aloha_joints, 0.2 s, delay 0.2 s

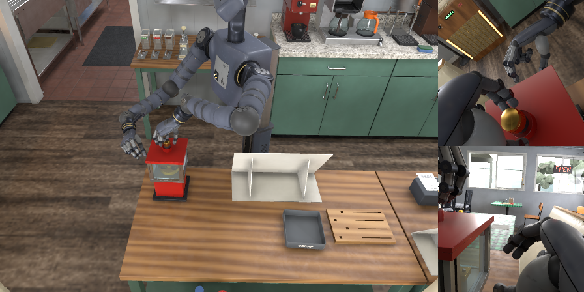R joints 34 15 -39 69 109 -53 -47, 545 55 983, -23 75 -62, 57 62 53, 41, tips 15 19 124, 24 75 125, 6 75 125, -10 40 66, -21 39 60. L joints 105 52 -116 134 50 -57 73, 442 132 1076, 0 0 -100, -92 39 0, 42, tips 15 -18 125, 24 -75 126, 7 -75 125, -10 -40 66, -21 -39 59. Torso joints 814. Base. Camera 759 1207 2000, -35 -67 -65, -89 46 1
[1.826, 0.913, -2.026, 2.335, 0.870, -0.998, 1.273, 0.44, 0.015, -0.018, 0.125, 0.024, -0.075, 0.126, 0.007, -0.075, 0.125, -0.010, -0.040, 0.066, -0.021, -0.039, 0.059, 0.600, 0.259, -0.681, 1.204, 1.895, -0.924, -0.815, 0.43, 0.015, 0.019, 0.124, 0.024, 0.075, 0.125, 0.006, 0.075, 0.125, -0.010, 0.040, 0.066, -0.021, 0.039, 0.060, 0.814, 0.000, 0.000, 0.000]

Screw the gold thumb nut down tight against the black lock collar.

[1.770, 0.752, -1.958, 2.347, 0.846, -1.389, 1.801, 0.44, 0.015, -0.017, 0.125, 0.024, -0.076, 0.126, 0.007, -0.075, 0.125, -0.010, -0.041, 0.065, -0.021, -0.039, 0.059, 0.600, 0.259, -0.680, 1.202, 1.895, -0.924, -0.818, 0.43, 0.015, 0.018, 0.124, 0.024, 0.075, 0.125, 0.006, 0.075, 0.125, -0.010, 0.040, 0.066, -0.021, 0.039, 0.060, 0.815, 0.000, 0.000, 0.000]
